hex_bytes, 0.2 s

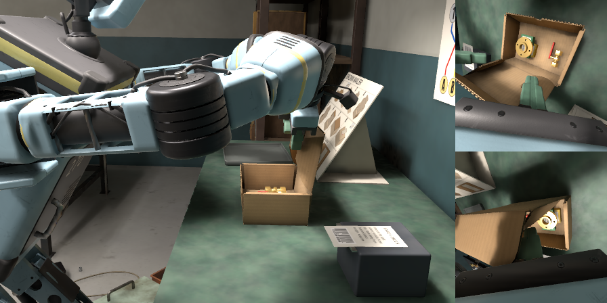R 147 223 902, 1 87 50, -1 50 -87, 0. L 149 220 1041, -1 87 -50, 1 50 87, 0. Base. Camera 1253, 0 26 97, 100 -1 0

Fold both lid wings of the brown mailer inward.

7779187326E580A819FF289291274C6E5800800FD4800800800
